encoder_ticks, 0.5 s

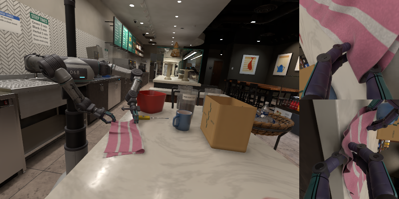R joints 96 -12 32 92 -21 44 -29, 360 121 889, 54 72 -44, 26 35 90, 0, tips 0 -7 97, 8 4 98, -8 3 98. L joints 79 61 67 104 17 28 -103, 425 221 888, 73 -22 -65, -62 19 -76, 0, tips 0 3 98, 8 -3 98, -8 -2 97. Torso joints 368. Camera 1007 -164 1176, -76 61 -22, 61 79 8
3141,1912,2410,3093,1806,2554,1714,0,0,-7,97,8,4,98,-8,3,98,2947,2739,2816,3227,2240,2362,873,0,0,3,98,8,-3,98,-8,-2,97,368

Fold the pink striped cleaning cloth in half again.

3157,1920,2420,3107,1815,2550,1722,0,0,13,86,8,-13,89,-8,-15,89,2963,2745,2809,3236,2252,2362,863,0,0,-18,84,8,14,89,-8,12,89,368
